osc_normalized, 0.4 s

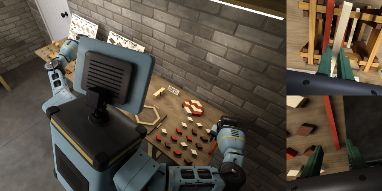R 538 -395 90, 0 0 -100, 8 -100 0, 44. L 438 666 196, -1 -1 -100, 6 100 -1, 11. Base. Camera -139 -411 1076, 51 44 -74, 66 -75 0

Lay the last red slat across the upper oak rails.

[-0.002, -0.003, 0.001, 0.000, 0.000, 0.000, 0.20, -0.009, 0.051, -0.045, -0.001, 0.001, 0.094, 1.00, 0.000, 0.000, 0.000]
